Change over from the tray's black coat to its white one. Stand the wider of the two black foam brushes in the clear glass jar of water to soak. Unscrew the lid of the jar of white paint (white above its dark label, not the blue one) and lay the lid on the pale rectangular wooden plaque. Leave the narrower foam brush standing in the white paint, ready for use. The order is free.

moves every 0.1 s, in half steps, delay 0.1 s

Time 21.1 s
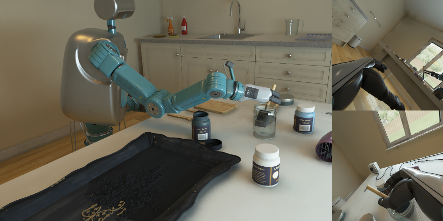C520 R586580489560542568574505432032t515523625i521570626m504570625e487588514 L475632626533499406406502467096t515512623i521394624m504394625e388598696

hold
hold
hold
hold
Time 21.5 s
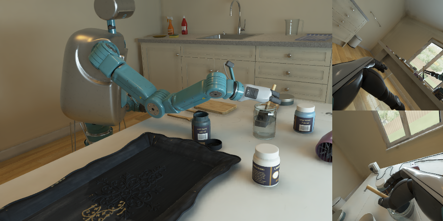C520 R586580489560542568574505432032t515523625i521570626m504570625e487588514 L475632626533499406406502467096t515512623i521394624m504394625e388598696

R498498498t501507500i500494500m501495500
R493494492
R487488485t500495500i500506500m500505500
R480482477t500486500i500514500m500513500
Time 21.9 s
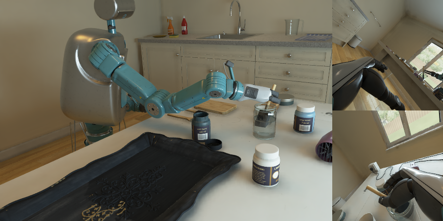C520 R585579488560542568574505432022t515529625i521565626m504566625e487588513 L475632626533499406406502467096t515512623i521394624m504394625e388598696

R473474468t500482500i500517500m500517500
R467466460m500511500
R467460460
R471462464
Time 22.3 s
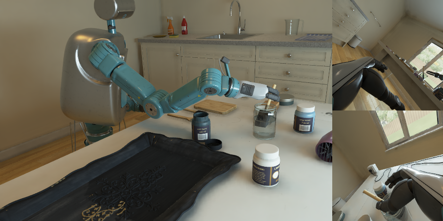C520 R579573481560542568573505432057t515511625i521583626m504583625e486586508 L475632626533499406406502467096t515512623i521394624m504394625e387598696

R478468474
R485474483
R491482491
hold
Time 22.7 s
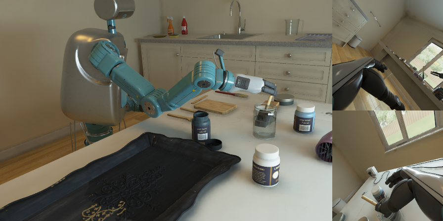C520 R575566476560542568573505432059t515509625i521584626m504584625e485583505 L475632626533499406406502467096t515512623i521394624m504394625e388598696

hold
hold
R497502486500504500500
R492506471500512498500t500497500i500504500m500504500
